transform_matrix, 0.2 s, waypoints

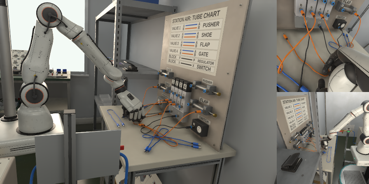R 564 -43 871, 10 22 -97, 56 -82 -12, 10, tips 25 44 155, 25 89 157, 9 62 105, -14 57 94, -31 55 84. Base. Camera 73 -988 1311, 46 85 -24, 88 -46 8
matrix: 0.819 0.564 0.102 0.564 0.535 -0.816 0.217 -0.043 0.206 -0.124 -0.971 0.871; gripper: 0.010; thumb: 0.025 0.044 0.155; index: 0.025 0.089 0.157; middle: 0.009 0.062 0.105; ring: -0.014 0.057 0.094; little: -0.031 0.055 0.084
base: 0.000 0.000 0.000

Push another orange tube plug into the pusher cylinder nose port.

matrix: 0.820 0.564 0.102 0.564 0.535 -0.817 0.218 -0.044 0.206 -0.124 -0.971 0.866; little: -0.030 0.055 0.084
